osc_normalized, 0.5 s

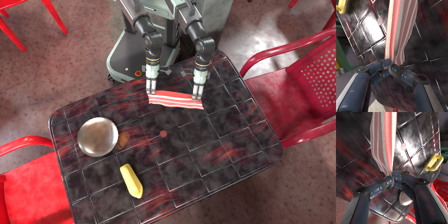R 541 351 866, 48 13 -87, 84 23 50, 0, tips 0 -7 142, 12 8 144, -12 8 145. L 487 549 867, 48 13 -87, -84 -23 -49, 0, tips 0 5 142, 12 -8 145, -12 -7 145. Camera 939 591 1860, -31 -13 -94, -38 92 0

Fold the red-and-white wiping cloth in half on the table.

[0.000, 0.000, 0.000, 0.000, 0.000, 0.000, 1.00, 0.000, 0.000, 0.000, 0.000, 0.000, 0.000, 0.000, 0.000, 0.000, 0.000, 0.000, 0.000, 0.000, 0.000, 0.000, 1.00, 0.000, 0.000, 0.000, 0.000, 0.000, 0.000, 0.000, 0.000, 0.000]
